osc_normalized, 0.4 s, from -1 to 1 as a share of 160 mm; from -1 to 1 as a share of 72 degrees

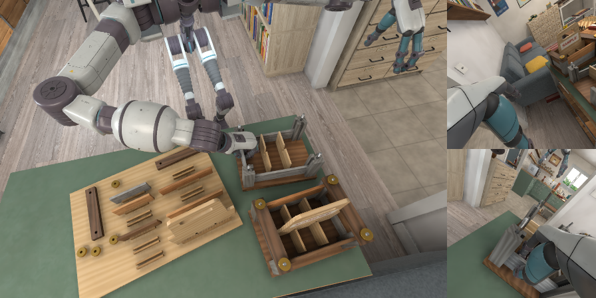R 726 -3 799, -1 3 -100, 7 100 3, 3, tips 26 44 154, 34 68 156, 9 66 153. L 680 498 1045, 0 1 -100, -100 -1 0, 119, tips 21 14 152, 30 -130 154, 6 -130 154. Camera 1088 -155 1523, -49 11 -86, 34 94 -7

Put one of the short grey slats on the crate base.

[-0.004, 0.000, -0.017, 0.000, 0.000, 0.000, 1.00, -0.009, -0.002, 0.004, 0.000, 0.000, 0.000, -0.002, 0.009, 0.006, 0.000, 0.000, 0.000, 0.000, 0.000, 0.000, -1.00, 0.000, 0.000, 0.000, 0.000, 0.000, 0.000, 0.000, 0.000, 0.000]
